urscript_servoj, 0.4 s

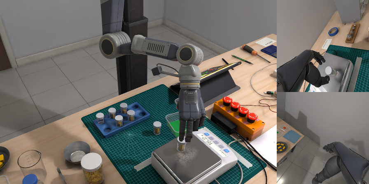R joints 10 84 -67 85 47 -97 62, 553 4 1233, 0 0 -100, 100 0 0, 96, tips 15 -12 123, 21 106 124, 4 106 125, -13 107 122, -28 104 102. L joints 71 20 41 80 20 -74 -59, 95 654 918, 2 2 -100, -57 -82 -3, 46, tips 15 -16 124, 24 -77 125, 6 -77 125, -10 -41 66, -21 -39 60. Torso joints 742. Camera 526 1062 1516, -43 -67 -61, -83 55 -1
servoj([0.1805, 1.4729, -1.1680, 1.4826, 0.8132, -1.7010, 1.0891]) # right
rq_move(0) # right
set_thumb([0.015, -0.012, 0.123]) # right
set_index([0.021, 0.106, 0.124]) # right
set_middle([0.004, 0.106, 0.125]) # right
set_ring([-0.013, 0.107, 0.122]) # right
set_little([-0.028, 0.104, 0.102]) # right
servoj([1.2335, 0.3430, 0.7085, 1.4022, 0.3531, -1.2916, -1.0282]) # left
rq_move(133) # left
set_thumb([0.015, -0.016, 0.124]) # left
set_index([0.024, -0.077, 0.125]) # left
set_middle([0.006, -0.077, 0.125]) # left
set_ring([-0.010, -0.041, 0.066]) # left
set_little([-0.021, -0.039, 0.060]) # left
set_torso([0.742])

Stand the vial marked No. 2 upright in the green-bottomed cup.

servoj([0.1789, 1.4733, -1.1682, 1.4811, 0.8131, -1.7013, 1.0893]) # right
servoj([1.2344, 0.3344, 0.7114, 1.3600, 0.3655, -1.2450, -1.0522]) # left
rq_move(135) # left
set_thumb([0.015, -0.018, 0.124]) # left
set_index([0.024, -0.075, 0.125]) # left
set_middle([0.006, -0.075, 0.125]) # left
set_ring([-0.010, -0.041, 0.065]) # left
